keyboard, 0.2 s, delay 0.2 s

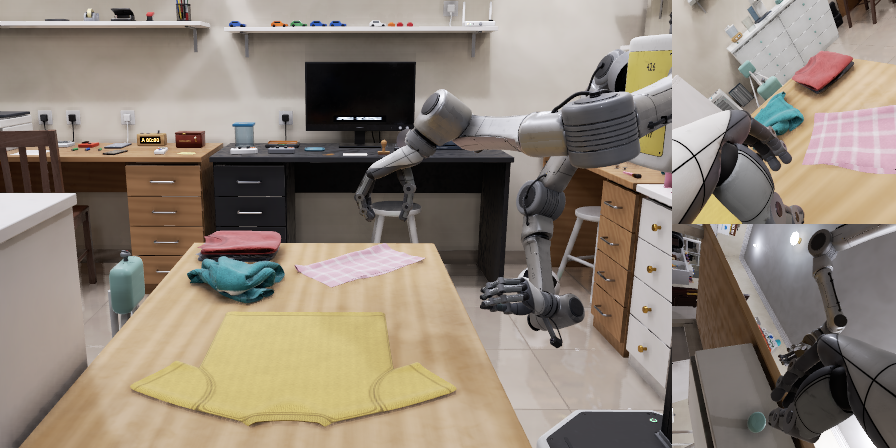R 358 551 1478, -99 11 2, -10 -77 -63, 8, tips 17 38 134, 25 63 136, 7 63 135, -11 63 131. L 104 298 1322, 0 100 0, 98 0 -18, 49, tips 13 -18 134, 25 -83 136, 6 -84 135, -11 -84 131. Base. Camera 1222, 0 24 97, 100 0 0

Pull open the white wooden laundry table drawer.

R> a19 r1 i4 j2 z6 thumb 0 -2 0 index 0 1 0 middle 0 2 0 ring 0 2 0
